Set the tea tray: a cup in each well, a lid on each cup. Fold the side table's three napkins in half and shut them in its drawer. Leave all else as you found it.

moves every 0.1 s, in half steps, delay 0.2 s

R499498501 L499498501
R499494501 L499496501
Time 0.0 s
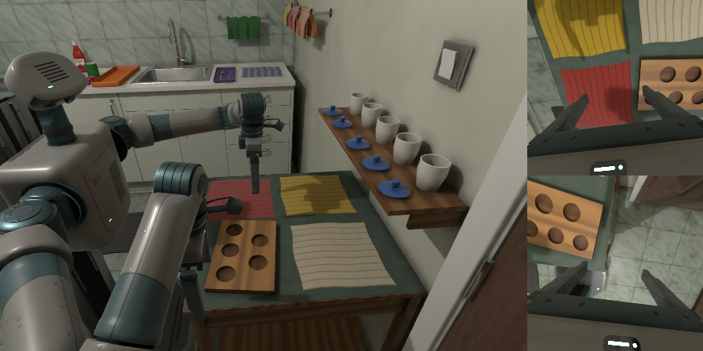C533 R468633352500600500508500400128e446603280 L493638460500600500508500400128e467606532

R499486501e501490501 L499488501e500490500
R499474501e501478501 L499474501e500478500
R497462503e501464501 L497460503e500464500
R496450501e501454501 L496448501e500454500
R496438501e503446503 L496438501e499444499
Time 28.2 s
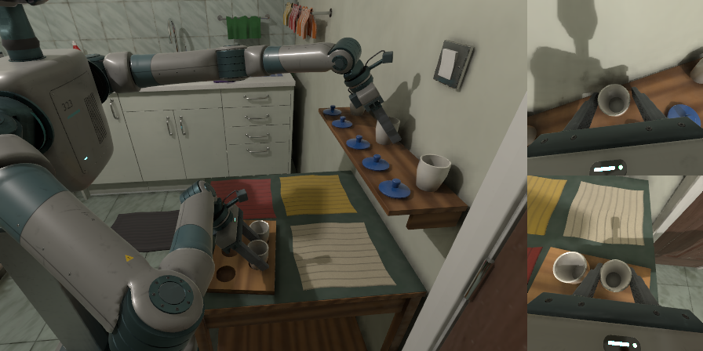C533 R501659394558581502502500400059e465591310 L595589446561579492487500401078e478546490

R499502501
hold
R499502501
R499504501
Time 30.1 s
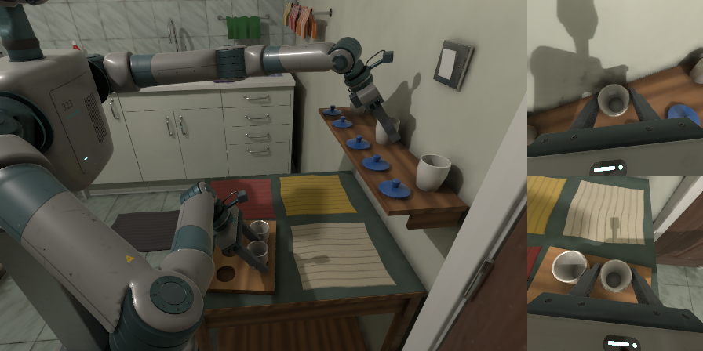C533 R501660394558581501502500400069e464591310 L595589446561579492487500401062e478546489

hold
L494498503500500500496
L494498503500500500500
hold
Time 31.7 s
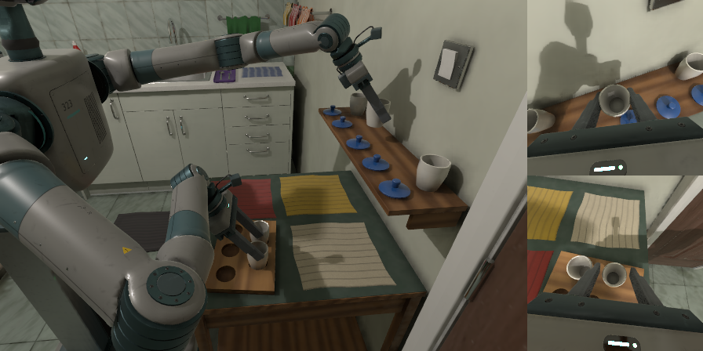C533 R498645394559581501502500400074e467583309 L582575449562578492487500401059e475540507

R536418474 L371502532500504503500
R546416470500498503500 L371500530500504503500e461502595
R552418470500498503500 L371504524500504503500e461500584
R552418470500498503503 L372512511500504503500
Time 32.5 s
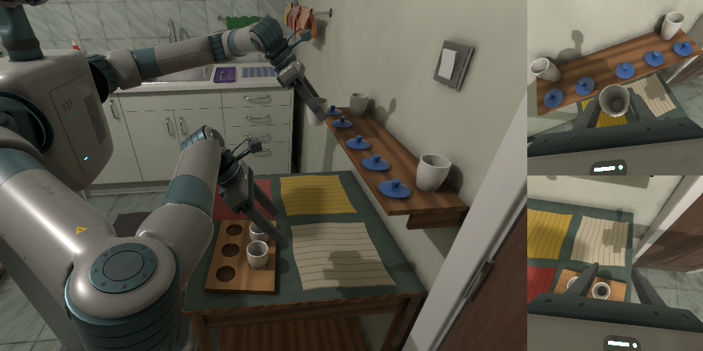C533 R512618386556583503505500400080e465563300 L541579454561578489483500402059e464543537

R552418473500498503500 L407566434e516528473
R551418476500498503504 L407566431500504500500e519530468
R553418474500498503500 L408564433499504501500e521532461
R554418476 L408564433499506501500e521536461
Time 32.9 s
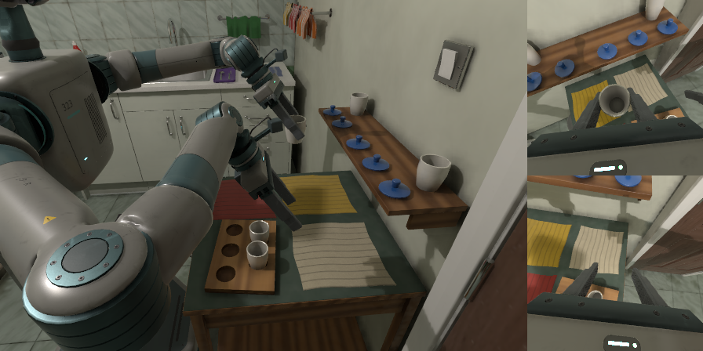C533 R521605381554584503506500400084e463555297 L526590444561578488480500402059e466547534

R561424480500498503500 L407566434
R567426486500498503503 L408564436500506500500
R575430492 L407564437
R578434498 L408564436501504501500
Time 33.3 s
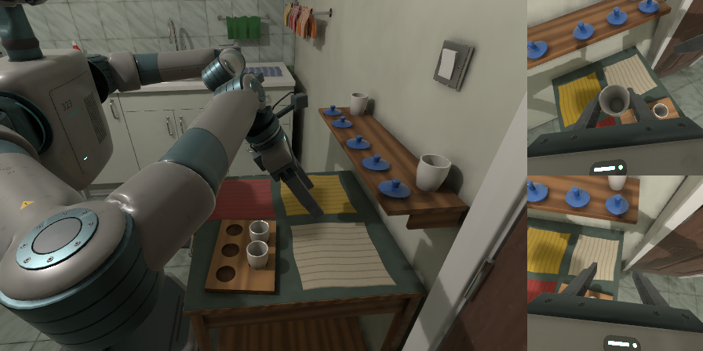C533 R531592377553585504507500400087e464548297 L511601432560578486478500403059e470554526

R583442503500500500500 L410566434500504503500
R585450508 L414568436e520554425
R589460512 L421572437499504501500e514558425
R592466518499500499504 L429576443500504500500e510558427
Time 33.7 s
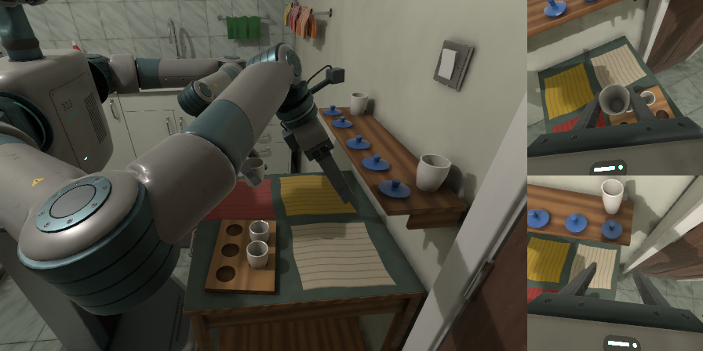C533 R545583377551586504508501400087e468543303 L496612421560579485475500403059e474562514

R596474525 L440578449500504500500e504562435
R597480529499500499497 L449580458e498566446
R597484532 L460582467e494566459
R595486533 L469584474e491564470
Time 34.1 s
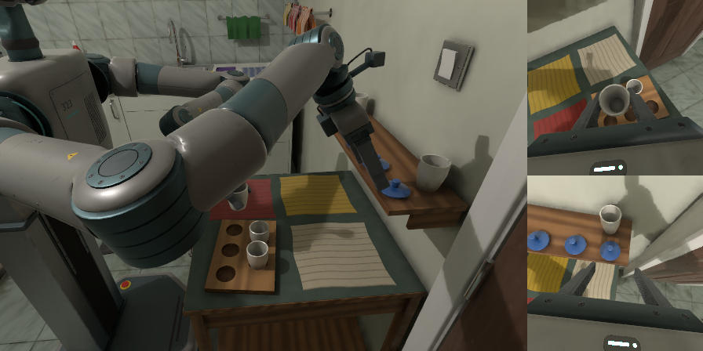C533 R562578380551586504508500400088e474541314 L486626412559579484474500404059e475572502

R593486533 L478582480e488560479
R587484533 L483580483e486558486
R577486529 L485578481e486554486
R566486526 L485576481e485552484
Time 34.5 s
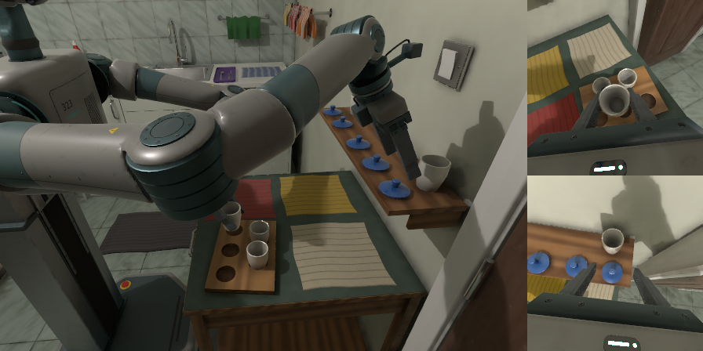C533 R578576385550586504508500400088e480539329 L482640408559579484474500404059e474583497

R549490520 L488564484e486544488
R534490515 L489550488e489534494
R518494510 L492528494
hold
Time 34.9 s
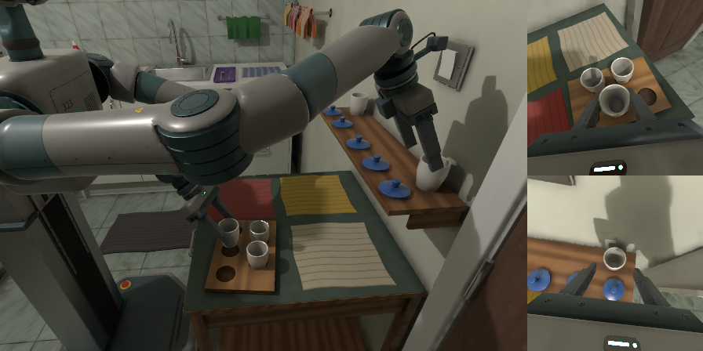C533 R587574388551586504508500400088e484537340 L480652405559579484474500404059e471590494

L497502500
hold
hold
R497498500
hold
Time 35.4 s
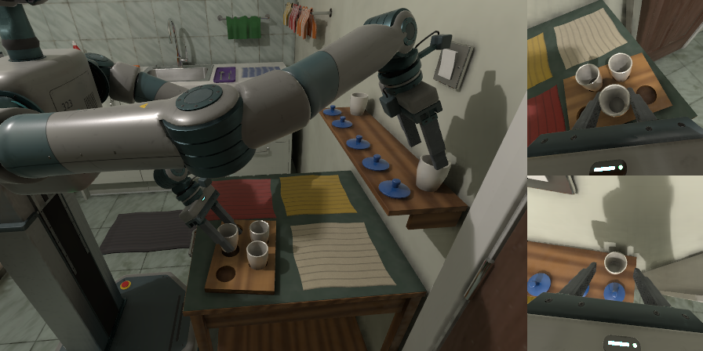C533 R589574389551586504508500400088e484537342 L480654404559579484473500404059e471592493

hold
R504508502500500500503 L499500501
R511520500500500500496 L501506501
R521536502500500500496 L501510501
R527546502500500500496 L500512503
R531554504500500500496 L499514501
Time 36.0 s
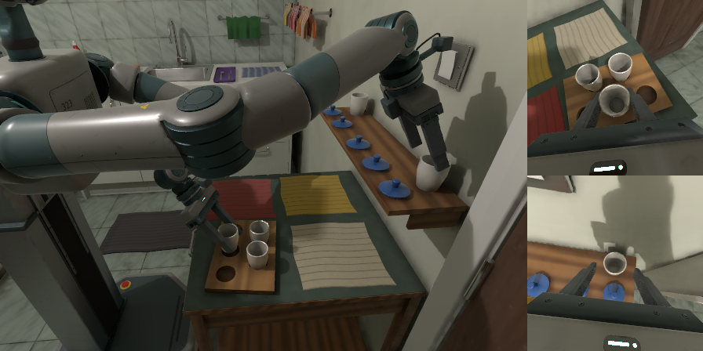C533 R590576389551586504508500400084e484538343 L480654404559579484473500404059e471592494

R531554504499500499496 L499514501
R528548503 L499514501
R523538503 L497512500
R513522502
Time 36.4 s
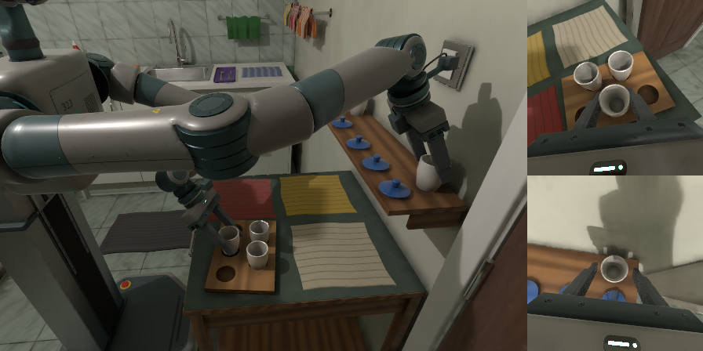C533 R596585389551586504508500400078e486543349 L480657404559579484473500404059e470594494

hold
hold
hold
hold
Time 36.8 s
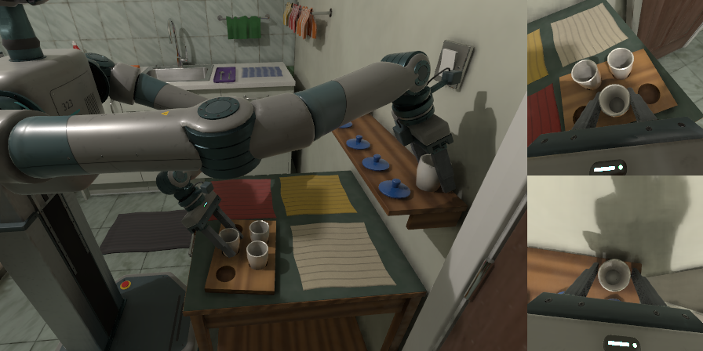C533 R599590389551586504508500400078e486544352 L480658404559579484473500404059e469595494

hold
hold
hold
R493496501 L497498503
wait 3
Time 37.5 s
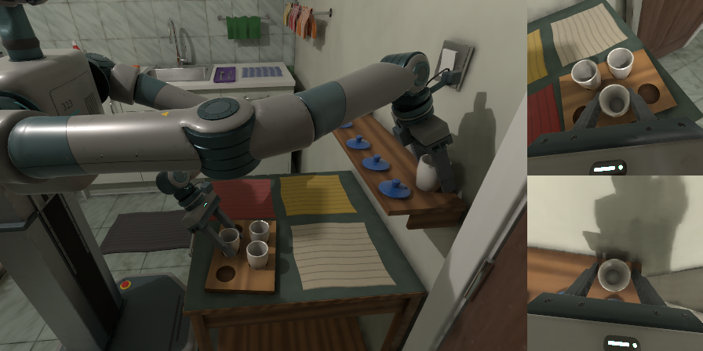C533 R598590389552586504508500400078e486544351 L480658405559579484473500404059e469595494

R496498501
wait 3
L499502501
L499504501
L499504501
L499502501
L499502501
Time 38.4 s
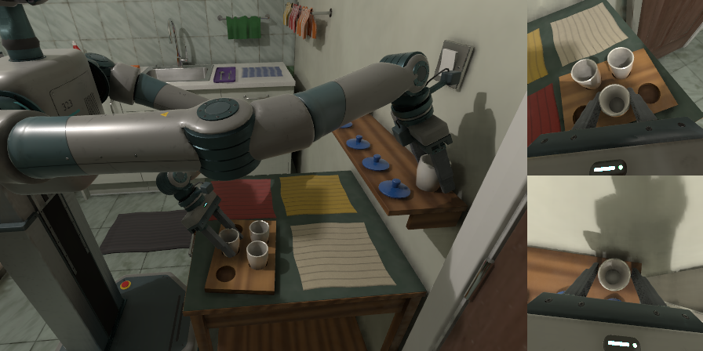C533 R598590389551586504508500400078e486544351 L480659405559579484473500404059e469595494

L497502503
L496502501
L496502501
L496504501
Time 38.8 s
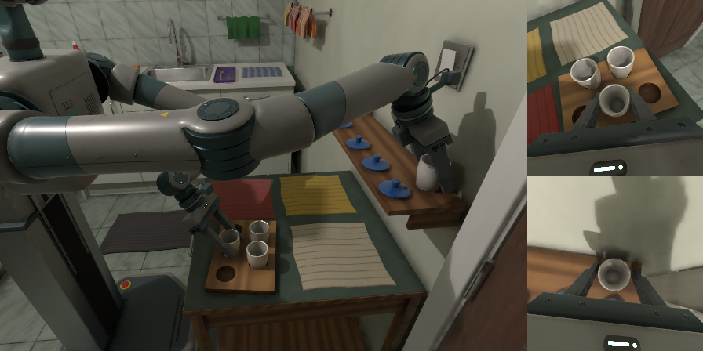C533 R598590389551586504508500400078e486544351 L480660405559579484473500404059e469596494

L499498501
hold
hold
hold
hold
